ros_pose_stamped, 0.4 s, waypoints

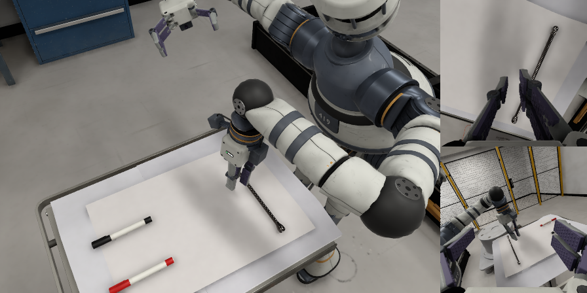R 361 -204 1047, 28 96 -7, 91 -29 -31, 120. L 397 68 861, 7 -8 -99, -94 -33 -4, 19. Camera 672 487 1512, -33 -59 -74, -87 50 -1
right_pose: {position: {x: 0.3613, y: -0.2043, z: 1.0470}, orientation: {x: -0.647, y: -0.341, z: -0.474, w: 0.490}}
right_gripper: {position: 0.1200}
left_pose: {position: {x: 0.3967, y: 0.0676, z: 0.8614}, orientation: {x: 0.814, y: -0.578, z: 0.051, w: 0.011}}
left_gripper: {position: 0.0193}

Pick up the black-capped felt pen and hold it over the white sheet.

left_pose: {position: {x: 0.4725, y: 0.0523, z: 0.8666}, orientation: {x: 0.915, y: -0.387, z: 0.108, w: 0.037}}
